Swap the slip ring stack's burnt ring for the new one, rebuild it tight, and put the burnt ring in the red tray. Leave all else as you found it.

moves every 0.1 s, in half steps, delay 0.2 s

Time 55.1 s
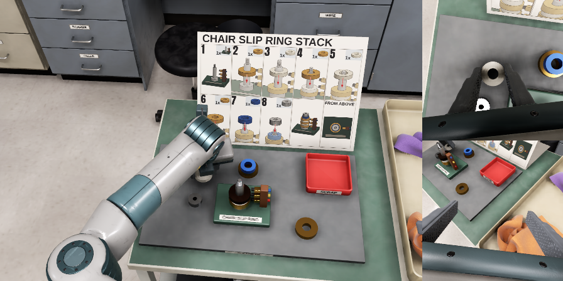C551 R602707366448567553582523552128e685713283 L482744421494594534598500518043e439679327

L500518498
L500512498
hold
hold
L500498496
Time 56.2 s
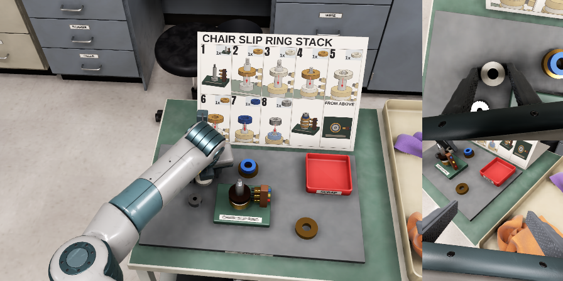C551 R602707366448567553582523552128e685713283 L482748421494594534598500518059e439680327

L500490496
L500478496
L500456496500496500500
L500428496500488500505
L505400492500480500503
L512378485500472500500
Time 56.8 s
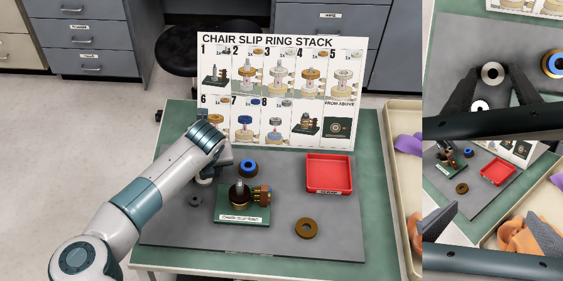C551 R602707366448567553582523552128e685713283 L482746421493594534598500518059e439680327

L523370474500466500500e520452520
L534372462500462500500
L555394444500460502504
L573424426500460502500
L586460417500464502500
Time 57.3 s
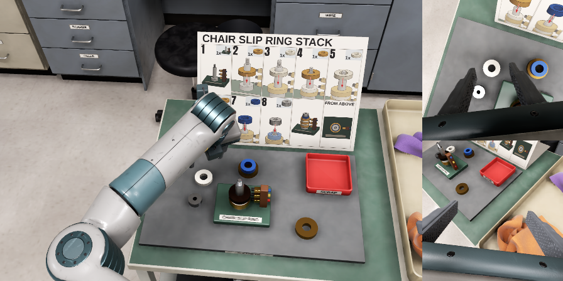C551 R602707366448567553582523552128e685713283 L485724418488594533593499536062e441672329

L586486415500466500500
L575504426500472500500
L552516445498478500500
L534518466498486500504
hold
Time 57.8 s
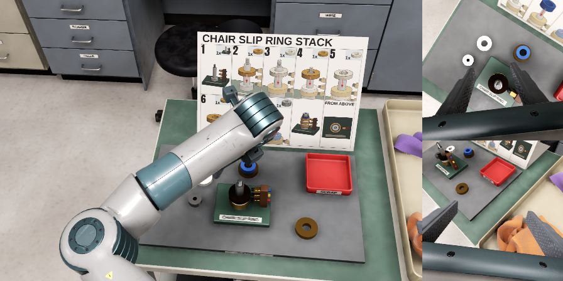C551 R602707366448567553582523552128e685713283 L500716404480593529582499558066e447669334

L507506491498496500497
hold
L502498496500500500500
L502498496
hold
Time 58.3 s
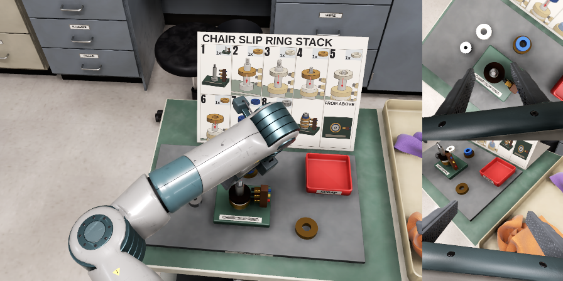C551 R602707366448567553582523552128e685713283 L504718400478594527578500563067e449671335

hold
hold
L500508498
L500522498
L500546498
L502564498
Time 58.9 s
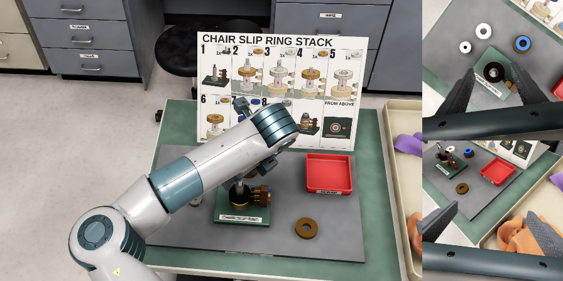C551 R602707366448567553582523552128e685713283 L504719400478594527578500563067e449671335

L502572498
L500570496
L500554496
L500536496
Le504502502
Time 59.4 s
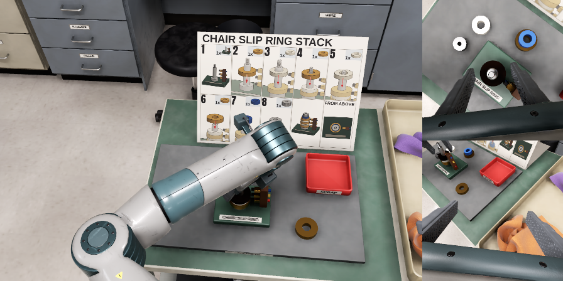C551 R602707366448567553582523552128e685713283 L504732400478594527578500563067e448676334

hold
L500500498
L500500498500500500473
hold
hold
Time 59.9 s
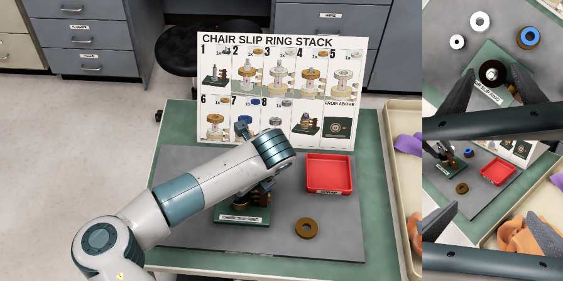C551 R602707366448567553582523552128e685713283 L504735400478594527578500563067e448677334

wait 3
L502484498
L502468496
L502440496
L504416496
L510398499500506500500
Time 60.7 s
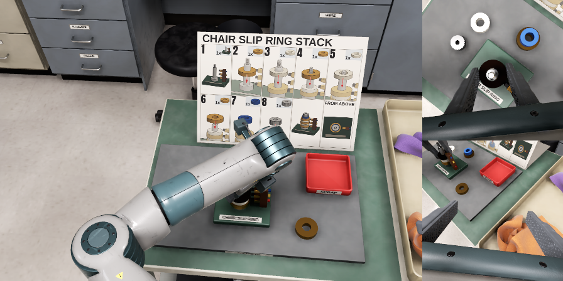C551 R602707366448567553582523552128e685713283 L504733400478594527578500563050e448677334

L526396505500512500500
L562414519500522500500
L599438531500530500500
L628464543500534502500
L642480546502536500500
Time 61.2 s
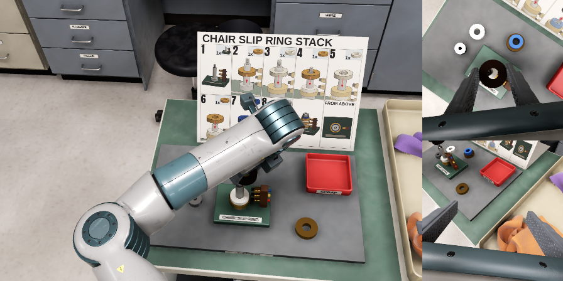C551 R601707366448567553582523552128e685713283 L509716402481594528582500557050e451670336

L646490549502536500500
L648494547502534500500e614490545
L648500547502536500500
L646510547502536500500
L630542543502540498500
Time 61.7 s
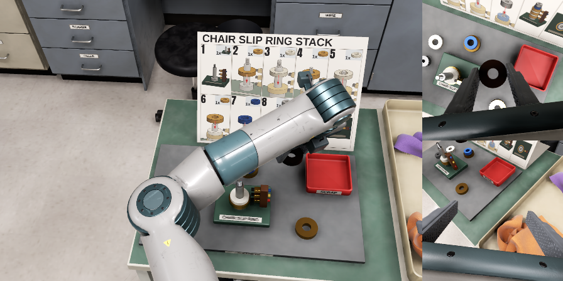C551 R602707366448567553582523552128e685713283 L536713412487594531593501536050e471668347

L609574534502542498500
L576602525502542498500
L549612514502538498500
L523596507502528498500
L512570501502520498500
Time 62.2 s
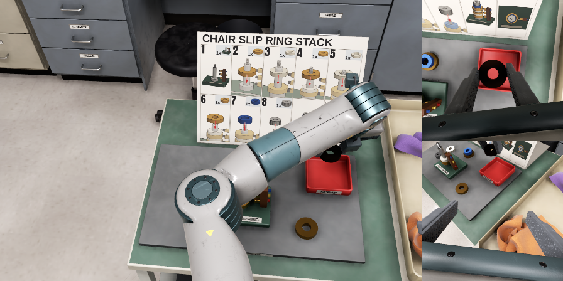C551 R602707366448567553582523552128e685713283 L559725419496594534600501509050e489671352

L504540498
hold
hold
hold
hold
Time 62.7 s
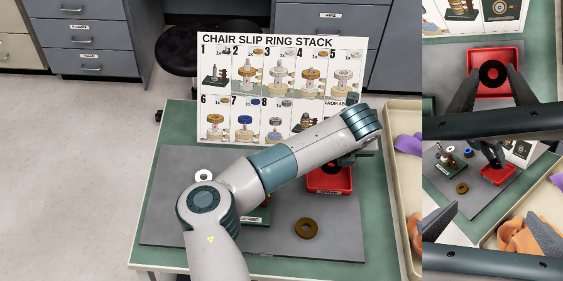C551 R602707366448567553582523552128e685713283 L561737420501594535600500498050e489679351

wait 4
L498496498
hold
hold
hold
L498510498
L496524500
L496542500
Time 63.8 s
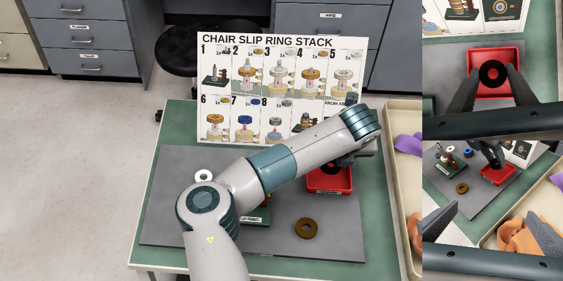C551 R602707366448567553582523552128e685713283 L561737420501594535600500498050e488679351

L496552500
L498546498
L500534498
hold
hold
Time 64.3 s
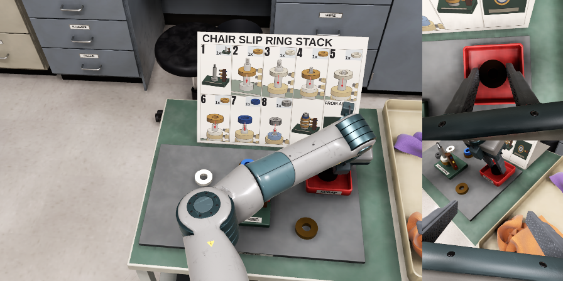C551 R602707366448567553582523552128e685713283 L560746421501594535600500498050e488683350

hold
hold
L500498498500500500514
L500498498500500500512
hold
hold
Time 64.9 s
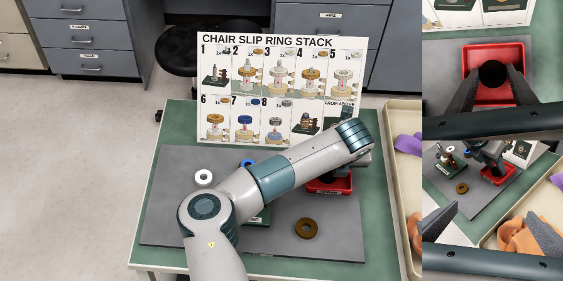C551 R602707366448567553582523552128e685713283 L560747421501594535600500498064e488684350

L498492496
L498480496
L493462487
L485444468500498500504
L473442439498496500503
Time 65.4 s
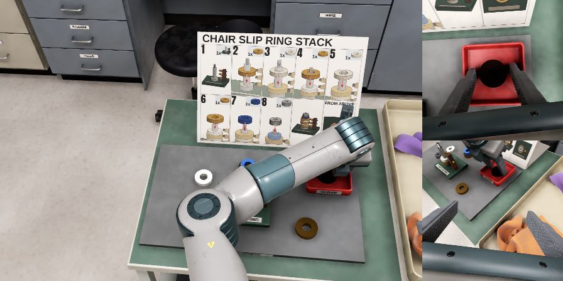C551 R602707366448567553582523552128e685713283 L560746420501594535600500498062e488684350

L456456407498492500500
L445476383498492502500
L438490370498490502500e413498472
L436500368496490502500
L440510373496490502500
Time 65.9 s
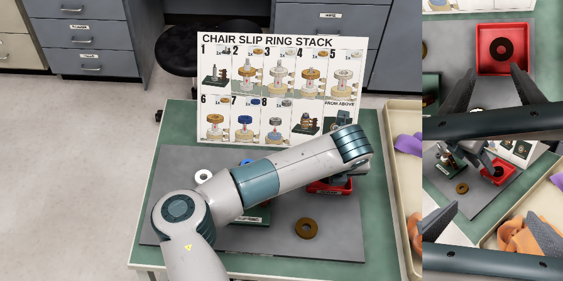C551 R602707366448567553582523552128e685713283 L553738406499594535600500502065e478681348

L450518394496492500506
L465522422496494500500
L479520451
L491514473496498502497
L495506487
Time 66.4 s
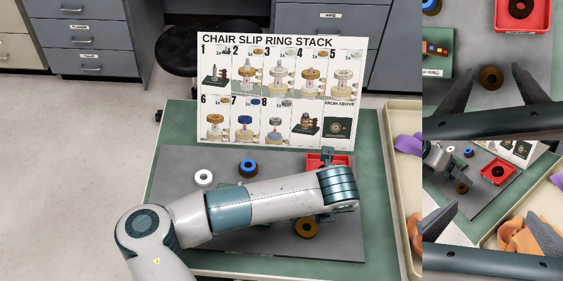C551 R602707366448567553582523552128e685713283 L543740385498594534600499507071e463682342

hold
hold
hold
hold
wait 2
L500506498
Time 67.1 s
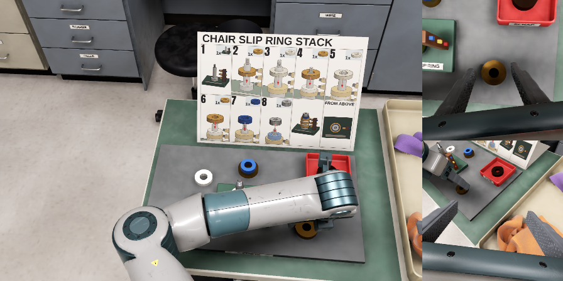C551 R602707366448567553582523552128e685713283 L542742383497595532600500508068e462683342

L500514498
L500526498
L500532498
L500532498
L500524498
L502514498
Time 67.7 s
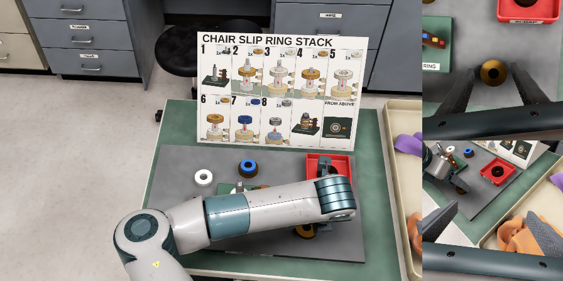C551 R602707366448567553582523552128e685713283 L542746383497595532600500508068e462685341

hold
hold
L500498498502500500472
hold
hold
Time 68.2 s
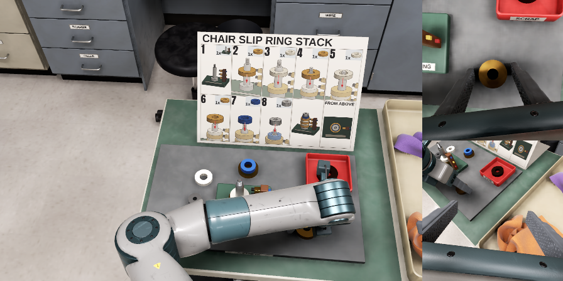C551 R602707366448567553582523552128e685713283 L543749383497595532600500508068e462686341

L500498498500500500500
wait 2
L500486498500498500500
L498472498500496500500
L498444498500490500500
L494418497500484500500e507460511
